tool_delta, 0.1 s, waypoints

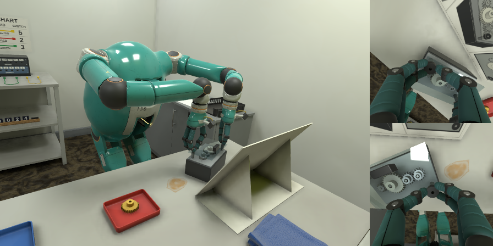R 74 394 787, 0 100 -1, -72 -1 -70, 14, tips 0 -16 145, 12 14 146, -12 17 146. L 203 394 871, -1 100 1, -4 1 -100, 14, tips 0 16 145, 12 -15 146, -12 -15 146. Base. Camera 519, 3 35 93, 100 -9 0

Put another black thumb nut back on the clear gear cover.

R498498500500499544486t500516493i500490496m500484494 L496500502499500545486t500486494i500511496m500511496 B500500500
